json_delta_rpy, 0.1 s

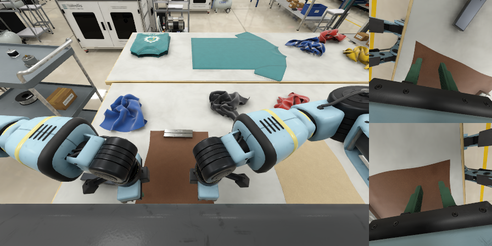R 286 -58 871, 0 1 -100, -100 2 0, 36. L 283 140 878, 0 0 -100, 99 17 1, 38. Base. Head 0 52. Camera 162 0 1359, 62 0 -79, 0 -100 0

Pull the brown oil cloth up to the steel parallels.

{"right": {"position": {"x": -5.0, "y": -1.3, "z": -5.2}}, "left": {"position": {"x": -3.4, "y": -2.9, "z": -7.3}, "rotation": {"roll": 0.0, "pitch": 0.2, "yaw": -2.5}}}
